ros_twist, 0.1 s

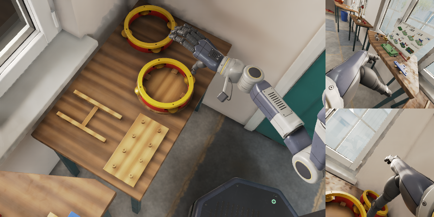R 468 -421 203, 78 -20 -59, 57 -15 80, 96, tips 15 -36 106, 21 130 107, 4 130 108, -12 131 105, -31 125 83. L 385 233 314, 78 -38 -50, -46 -89 -5, 96, tips 15 12 123, 21 -106 124, 4 -106 125, -13 -107 122, -28 -104 102. Base. Camera 425 204 1122, 5 -42 -91, -96 -26 7

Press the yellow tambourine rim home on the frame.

right_twist: {linear: {x: 0.000, y: 0.000, z: 0.000}, angular: {x: 0.00, y: 0.00, z: 0.00}}
right_gripper: {position: 0.096}
right_thumb: {thumb_x: 0.000, thumb_y: 0.000, thumb_z: 0.000}
right_index: {index_x: 0.000, index_y: 0.000, index_z: 0.000}
right_middle: {middle_x: 0.000, middle_y: 0.000, middle_z: 0.000}
right_ring: {ring_x: 0.000, ring_y: 0.000, ring_z: 0.000}
right_little: {little_x: 0.000, little_y: 0.000, little_z: 0.000}
left_twist: {linear: {x: 0.000, y: 0.000, z: 0.000}, angular: {x: 0.00, y: 0.00, z: 0.00}}
left_gripper: {position: 0.096}
left_thumb: {thumb_x: 0.000, thumb_y: 0.000, thumb_z: 0.000}
left_index: {index_x: 0.000, index_y: 0.000, index_z: 0.000}
left_middle: {middle_x: 0.000, middle_y: 0.000, middle_z: 0.000}
left_ring: {ring_x: 0.000, ring_y: 0.000, ring_z: 0.000}
left_little: {little_x: 0.000, little_y: 0.000, little_z: 0.000}
cmd_vel: {linear: {x: 0.000, y: 0.000}, angular: {z: 0.00}}
